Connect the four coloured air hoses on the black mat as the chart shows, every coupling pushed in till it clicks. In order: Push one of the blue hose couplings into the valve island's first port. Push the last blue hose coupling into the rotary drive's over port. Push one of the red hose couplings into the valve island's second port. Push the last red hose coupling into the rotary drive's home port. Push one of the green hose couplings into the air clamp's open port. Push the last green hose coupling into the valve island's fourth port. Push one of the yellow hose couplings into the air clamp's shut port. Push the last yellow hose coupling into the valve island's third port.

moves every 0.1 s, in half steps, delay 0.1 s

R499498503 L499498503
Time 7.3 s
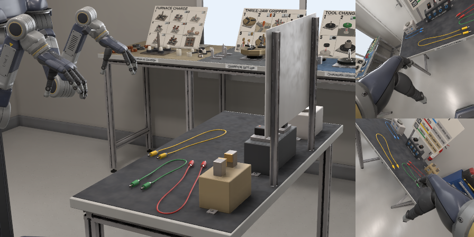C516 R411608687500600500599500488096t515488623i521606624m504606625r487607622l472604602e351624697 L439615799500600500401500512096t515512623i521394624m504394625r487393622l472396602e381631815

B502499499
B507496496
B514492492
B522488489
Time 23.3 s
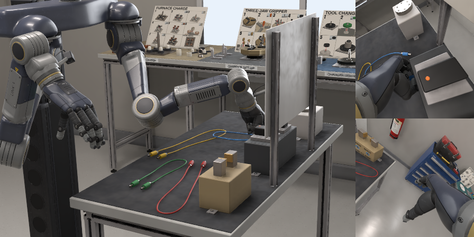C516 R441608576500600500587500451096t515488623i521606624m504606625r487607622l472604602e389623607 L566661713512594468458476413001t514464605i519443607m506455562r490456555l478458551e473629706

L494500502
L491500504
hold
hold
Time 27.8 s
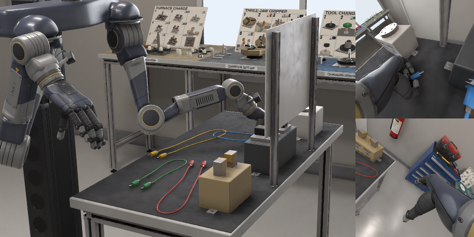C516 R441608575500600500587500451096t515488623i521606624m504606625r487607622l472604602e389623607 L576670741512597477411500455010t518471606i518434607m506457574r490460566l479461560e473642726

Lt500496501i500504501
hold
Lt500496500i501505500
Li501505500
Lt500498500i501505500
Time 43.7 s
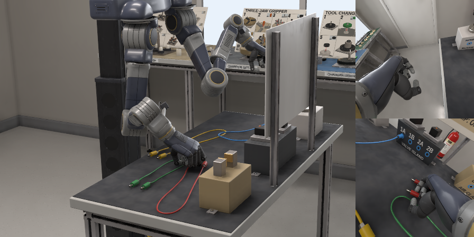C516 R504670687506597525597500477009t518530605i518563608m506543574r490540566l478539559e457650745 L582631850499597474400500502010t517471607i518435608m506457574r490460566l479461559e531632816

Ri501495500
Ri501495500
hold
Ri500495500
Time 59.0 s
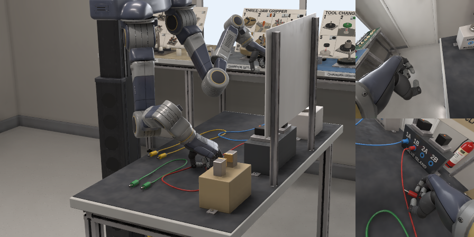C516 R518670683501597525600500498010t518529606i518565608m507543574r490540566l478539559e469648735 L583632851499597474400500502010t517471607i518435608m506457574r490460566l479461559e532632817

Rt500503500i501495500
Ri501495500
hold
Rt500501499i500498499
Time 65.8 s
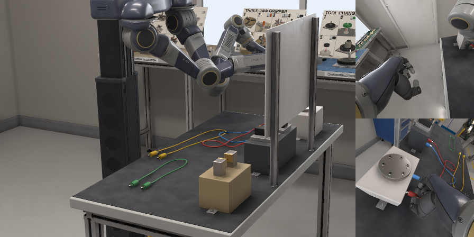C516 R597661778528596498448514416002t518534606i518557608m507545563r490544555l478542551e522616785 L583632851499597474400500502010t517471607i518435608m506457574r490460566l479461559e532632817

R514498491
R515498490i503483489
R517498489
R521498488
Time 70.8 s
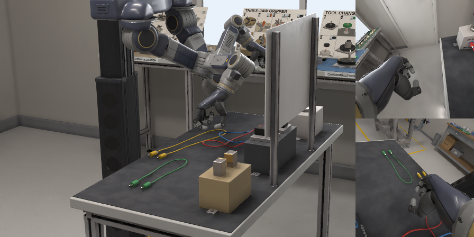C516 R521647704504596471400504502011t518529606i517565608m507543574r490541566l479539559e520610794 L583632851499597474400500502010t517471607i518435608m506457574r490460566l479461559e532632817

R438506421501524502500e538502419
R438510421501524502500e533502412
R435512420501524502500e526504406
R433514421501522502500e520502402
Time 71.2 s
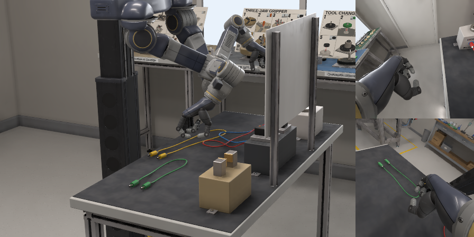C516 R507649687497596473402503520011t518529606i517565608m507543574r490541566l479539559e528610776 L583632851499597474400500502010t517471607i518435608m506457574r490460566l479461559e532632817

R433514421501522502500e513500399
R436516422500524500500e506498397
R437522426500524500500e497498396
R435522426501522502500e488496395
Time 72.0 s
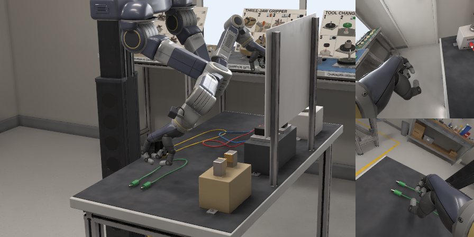C516 R479658654487597478414500552011t518529606i517565608m507543574r490541566l479539559e527609730 L583632851499597474400500502010t517471607i518435608m506457574r490460566l479461559e532632817

hold
hold
R500498504
hold
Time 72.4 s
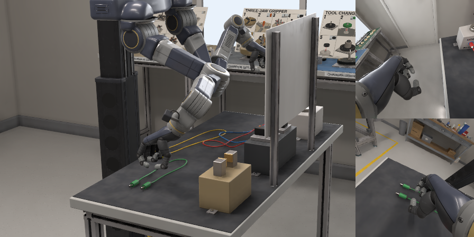C516 R477658652486597478415500553011t518529606i517565608m507543574r490541566l479539559e525608725 L583632851499597474400500502010t517471607i518435608m506457574r490460566l479461559e532632817

hold
R499498503
R500498504
hold
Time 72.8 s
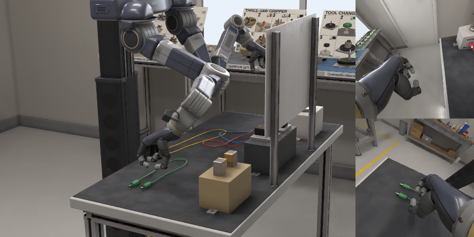C516 R477658652486597478415500553011t518529606i517565608m507543574r490541566l479539559e525608725 L583632851499597474400500502010t517471607i518435608m506457574r490460566l479461559e532632817

hold
hold
R490518485
R481538467499498498500
R482548470499496498500
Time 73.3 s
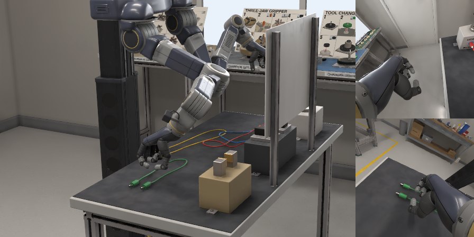C516 R477660651486597478415500553011t518529606i517565608m507543574r490541566l479539559e524609724 L583632851499597474400500502010t517471607i518435608m506457574r490460566l479461559e532632817

R489546483
R494536496
R497524503e495504498
R500512504
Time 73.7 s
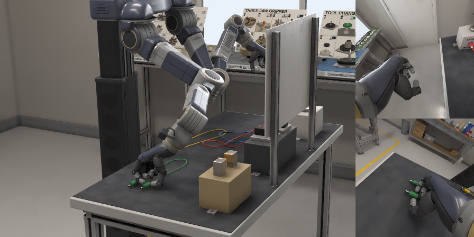C516 R474670646487597478414500552011t518529606i517565608m507543574r490541566l479539559e519612720 L583631851499597474400500502010t517471607i518435608m506457574r490460566l479461559e532632817

Ri500501500
Rt499500500
hold
Rt499504501i500497501
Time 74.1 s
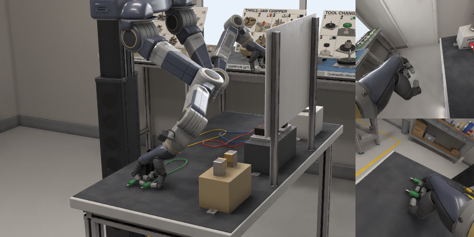C516 R474670646487596477414500552010t518529606i518565607m507543574r490541566l479539559e519612720 L583632851499597474400500502010t517471607i518435608m506457574r490460566l479461559e532632817

Ri500496501
Rt499504501
Rt499503500i500495500
Ri500495500
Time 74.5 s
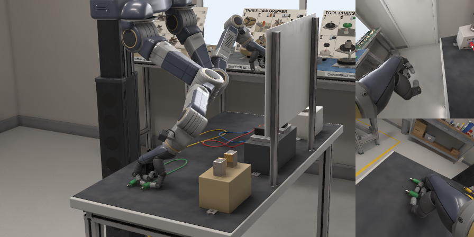C516 R474670646487596477414500552005t518532606i518561608m507543574r490541566l479539559e519612720 L583632851499597474400500502010t517471607i518435608m506457574r490460566l479461559e532632817

Rt499502500
Rt500501499i501498499
Rt501508496i502492496m500500497r500500497l500500498
Rt502514492i503487492
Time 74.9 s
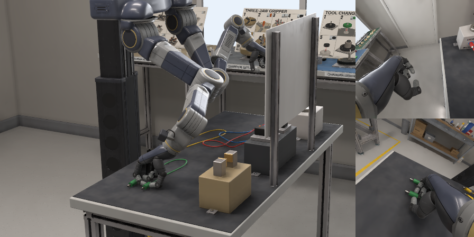C516 R474670646487597477414500552003t518533606i519559607m507543574r490541566l479539559e519612720 L583632851499597474400500502010t517471607i518435608m506457574r490460566l479461559e532632817

R498500501t501515492i502486492m500500497l501500497
R499474503t502516492i503485492m500500497r500500497
R501444502500498500500m500500497l501501498
R507430502499486498500t501512495i501489494m500500497r500500497l500500498
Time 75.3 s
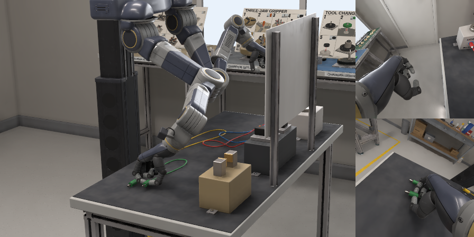C516 R474667646487597478414500551001t518535605i519557607m507543570r490541562l479539556e520612720 L583632851499597474400500502010t517471607i518435608m506457574r490460566l479461559e532632817

R513434499497476497500t500507497i501493497m500500497r500500497l500500498e527480526
R519450499495470498500m500500497l500500498e526488533
R520468501497466497500t501507497i501493497m500500497r499500497l500500498e521496537
R521478498496464495500m500500497l500501498
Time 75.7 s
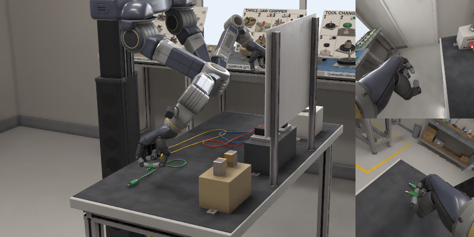C516 R478655646493596474406503535001t518535606i518558608m507544566r491541559l479540554e525608725 L583632851499597474400500502010t517471607i518435608m506457574r490460566l479461559e532632817

R521482498496464495500
R519484499498464494500m500501498r500501498l500501498
R519486499498464494500
R521488498498464494500
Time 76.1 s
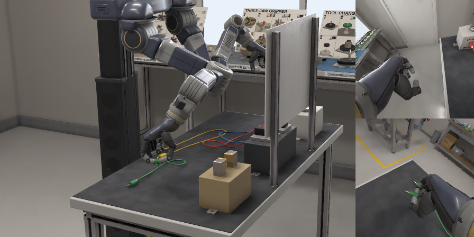C516 R483651645505596472401508508002t518534606i518558608m507544563r490541557l478541552e528608733 L583632851499597474400500502010t517471607i518435608m506457574r490460566l479461559e532632817

R519492499498464494500m500501499r500502499l500501500e510494522
R519496499498464494500
R521496498498464494500
R520498497500464494500
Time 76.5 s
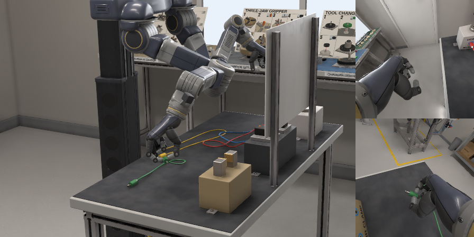C516 R488650644517595473403512480002t518534606i518558608m507545562r490543556l478542551e530608738 L583632851499597474400500502010t517471607i518435608m506457574r490460566l479461559e532632817

R522500496500464494500
R522500496500464494500
R522502496500464496500e504490499
R520504497502466495500e502490495
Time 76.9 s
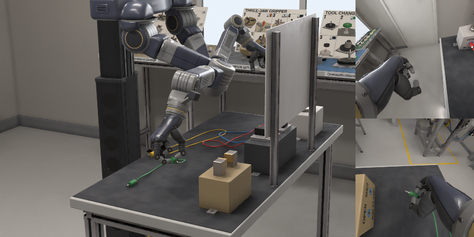C516 R493650643527594480412516454002t518534606i518558608m507545562r490543556l478542551e531607739 L583632851499597474400500502010t517471607i518435608m506457574r490460566l479461559e532632817

R520506497502466493500e499496492
R520508497502464493500
R520512497502464495500
R522516496502464495500
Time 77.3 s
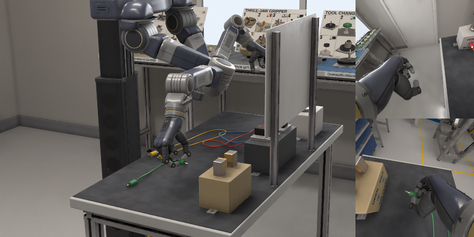C516 R499652642536593490428520433002t518534606i518558608m507545562r490543556l478542551e531606737 L583632851499597474400500502010t517471607i518435608m506457574r490460566l479461559e532632817

R525518493505464496500
R535526485508470503500
R543532477507480508500
R543526477507488508500e496496484
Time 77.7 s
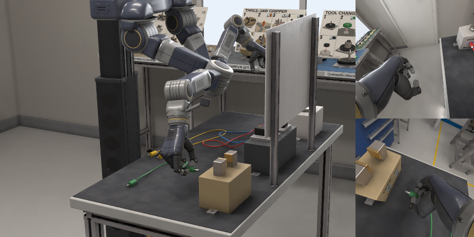C516 R506658640536593503446524419002t518534606i518558608m507545562r490543556l478542551e528608733 L583632851499597474400500502010t517471607i518435608m506457574r490460566l479461559e532632817

R535512480t501509496i502491495
R520502490501500502500t501508496i502492495
Rt501507497
R499498503i501493496
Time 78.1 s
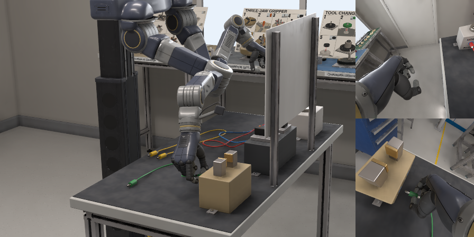C516 R512661636533594507448524418002t518534606i519557608m507545562r490543556l478542551e528607731 L583632851499597474400500502010t517471607i518435608m506457574r490460566l479461559e532632817

hold
R500498500
R506498498500502500500
R511498496500506500500
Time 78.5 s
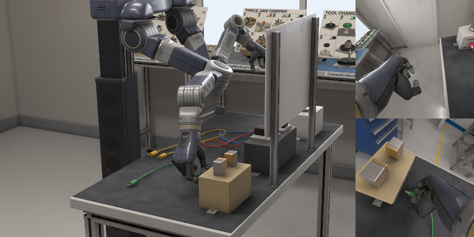C516 R512661636533594507448524418002t518534606i518557607m507545562r490543556l478542551e528607731 L583632851499597474400500502010t517471607i518435608m506457574r490460566l479461559e532632817

R514498497
R513496495
R511496496500502500500
R509498496
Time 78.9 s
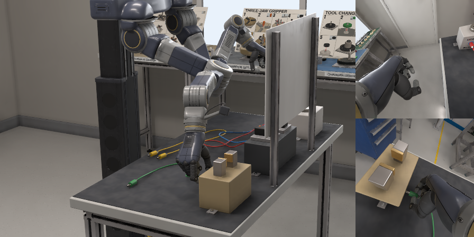C516 R515660635533594506446524420002t518534606i518557607m507545562r490543556l478542551e528607730 L583632851499597474400500502010t517471607i518435608m506457574r490460566l479461559e532632817

Rt501508496i501492496
Rt502510495i502491495
Rt502512494i502489493
Rt503513493i503488492
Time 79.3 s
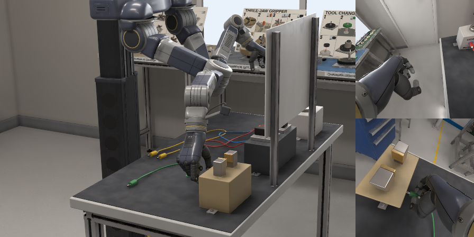C516 R515660635533594506445524420002t517534606i518557607m507545562r490543556l478542551e528606730 L583631851499597474400500502010t517471607i518435608m506457574r490460566l479461559e532632817

R506500500t503516492i503485491
R508500499
R510498498t503517492i503484491
hold
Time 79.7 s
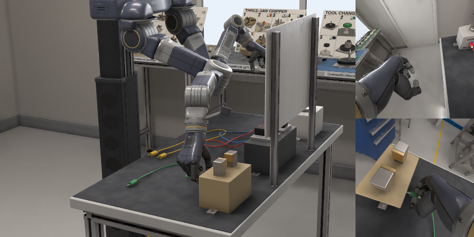C516 R516661635533594506445524420001t517535605i519557607m507545562r490543556l478542551e528607730 L583631851499597474400500502010t517471607i518435608m506457574r490460566l479461559e532632817

hold
hold
R507498502
R501498504
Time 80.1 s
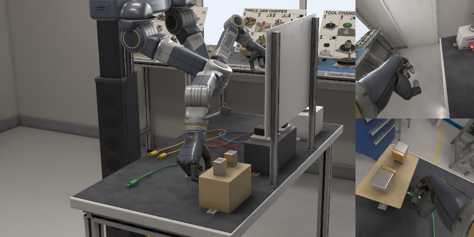C516 R515660634533594506445524420001t517536606i519558608m507545562r490543556l478542551e528607730 L583631851499597474400500502010t517471607i518435608m506457574r490460566l479461559e532632817

R497500508
R486498509t504512493i502487492l500500499
Rt503508496i501491495
R493498505t503507497i501492496
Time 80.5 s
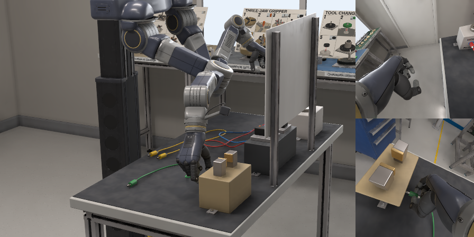C516 R515660635533594506445524420001t519535606i518557608m507545562r490543556l478542551e528607731 L583632851499597474400500502010t517471607i518435608m506457574r490460566l479461559e532632817

Rt501507497
hold
R498498501500498500500
R498496501500492500500
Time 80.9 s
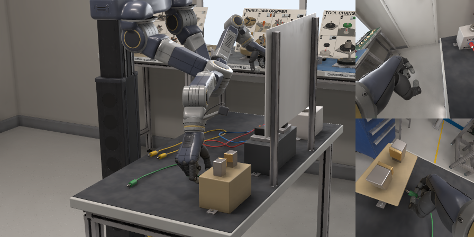C516 R514661636533594506445524420002t520534607i518557608m507545562r490543556l478542550e528607731 L583632851499597474400500502010t517471607i518435608m506457574r490460566l479461559e532632817

R498494501497484499500
R500496500497486499500
R502498499500490500500
R506498498
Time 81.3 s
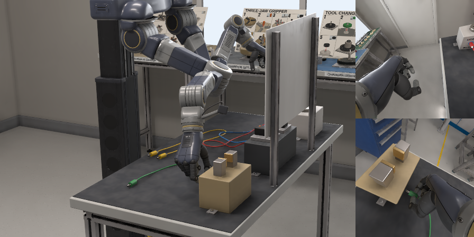C516 R514660635533594508453524415002t520534607i518557608m507545562r490543556l478542550e527607730 L583632851499597474400500502010t517471607i518435608m506457574r490460566l479461559e532632817

R507498497
hold
hold
R501498502
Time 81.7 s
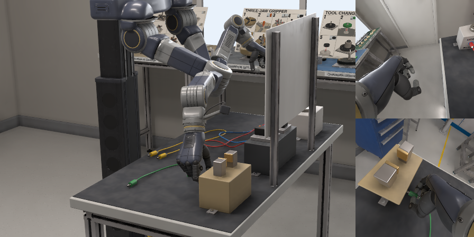C516 R516660635532594509454524414002t519534607i518557608m507545562r490543556l478542550e527607729 L583632851499597474400500502010t517471607i518435608m506457574r490460566l479461559e532632817

hold
Rt499508496
R504498499
R509498496
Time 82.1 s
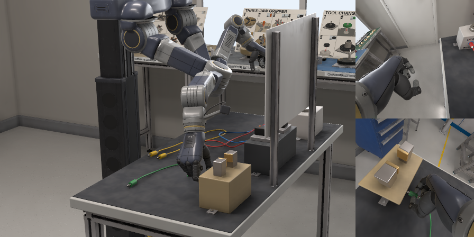C516 R516660635532594509454524414002t519534607i518557608m507545562r490543556l478542550e527607729 L583632851499597474400500502010t517471607i518435608m506457574r490460566l479461559e532632817

R515498494t500509495i502491495l501500501
R517498494t501511494i502490494
R517498494t501512493i502488493
R521496492t502514492i503487492
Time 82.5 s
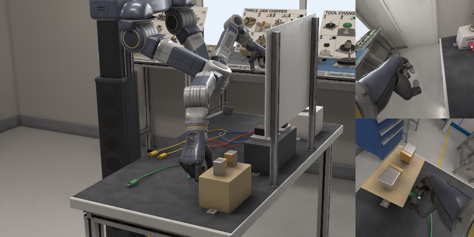C516 R517660633532594509454524415002t517535606i518557608m507545562r490543556l478542551e527607728 L583631851499597474400500502010t517471607i518435608m506457574r490460566l479461559e532632817

R521496492t503515491i503485491
R521496494t504517491i503484490
hold
Ri503484490
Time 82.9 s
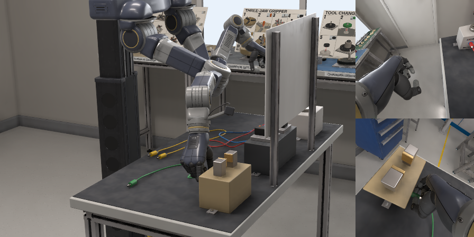C516 R518660633532594509453524415001t514535605i519557608m507545562r490543556l478542551e527607728 L583631851499597474400500502010t517471607i518435608m506457574r490460566l479461559e532632817

hold
R518496495
hold
R519496495
R521496494
R523496493
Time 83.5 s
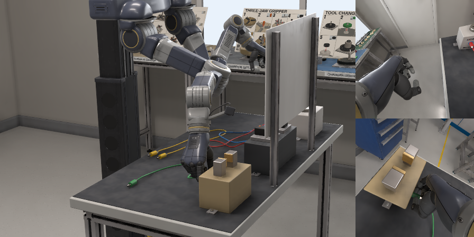C516 R519660633532594509453524415001t513536605i519557608m507545562r490543556l478542551e527607728 L583631851499597474400500502010t517471607i518435608m506457574r490460566l479461559e532632817

R523498493
hold
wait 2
R521498494
R523498493
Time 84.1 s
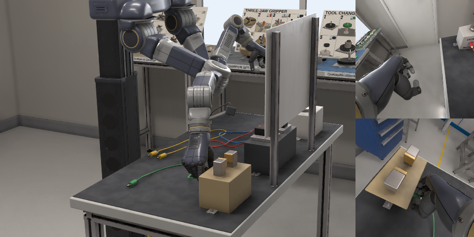C516 R519660632532594509453524415001t512536605i519557608m507545562r490543556l478542551e527607728 L583631851499597474400500502010t517471607i518435608m506457574r490460566l479461559e532632817

R525496493
R524496491
R522498491
hold
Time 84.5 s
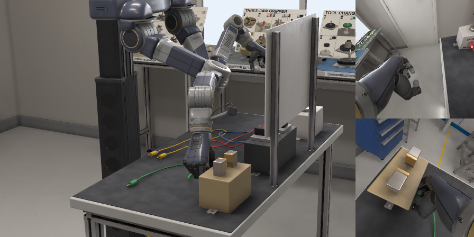C516 R520660632532594509453524415001t512536605i519557608m507545562r490543556l478542551e527606727 L583631851499597474400500502010t517471607i518435608m506457574r490460566l479461559e532632817

hold
R509498501
R501498508
R499498509
hold
